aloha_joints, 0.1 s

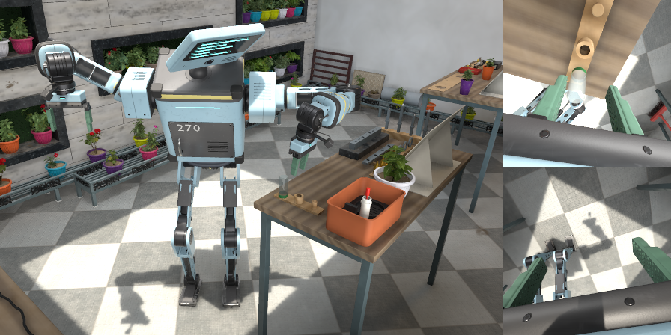R joints 15 123 30 108 124 -91 31, 418 -387 306, 0 0 -100, 0 -100 0, 110. L joints -27 98 62 123 105 -91 96, 375 377 149, -8 -12 -99, 82 -57 0, 51. Torso joints 379. Base. Camera 1705 228 807, -90 -1 -44, -2 100 1
[-0.467, 1.717, 1.075, 2.145, 1.835, -1.592, 1.675, 0.46, 0.255, 2.140, 0.527, 1.882, 2.162, -1.597, 0.542, 1.00, 0.379, 0.000, 0.000, 0.000]

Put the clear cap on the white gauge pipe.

[-0.473, 1.696, 1.054, 2.248, 1.863, -1.550, 1.753, 0.46, 0.254, 2.140, 0.527, 1.882, 2.161, -1.596, 0.542, 1.00, 0.379, 0.000, 0.000, 0.000]
